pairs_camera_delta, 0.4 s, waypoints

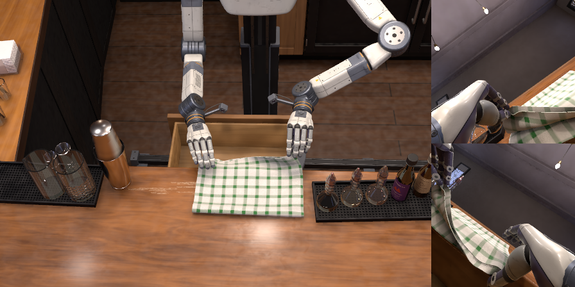R -19 63 1716, 20 98 0, 7 -1 -100, 90, tips 15 -6 124, 21 99 125, 4 99 125, -13 100 122, -27 96 106. L 228 27 1645, -14 99 -5, 18 7 98, 0, tips 14 -38 126, 20 -52 126, 2 -51 127, -13 -47 122, -27 -49 109. Base. Camera 2453, -7 -61 -79

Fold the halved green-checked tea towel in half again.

R: position x=-1 y=-17 z=-14 rotation rx=+0.0 ry=+0.1 rz=+0.0 thumb thumb_x=+0 thumb_y=+0 thumb_z=+0 index index_x=+0 index_y=+0 index_z=+0 middle middle_x=+0 middle_y=+0 middle_z=+0 ring ring_x=+0 ring_y=+0 ring_z=+0 little little_x=-1 little_y=+3 little_z=-2 | L: position x=+0 y=+0 z=+0 rotation rx=+0.1 ry=+0.1 rz=+0.0 thumb thumb_x=+5 thumb_y=-37 thumb_z=-18 index index_x=+0 index_y=+19 index_z=-9 middle middle_x=+3 middle_y=+12 middle_z=-7 ring ring_x=+0 ring_y=+0 ring_z=+0 little little_x=+0 little_y=+0 little_z=+0 | base forward=+0 left=+0 turn_left=+0.0
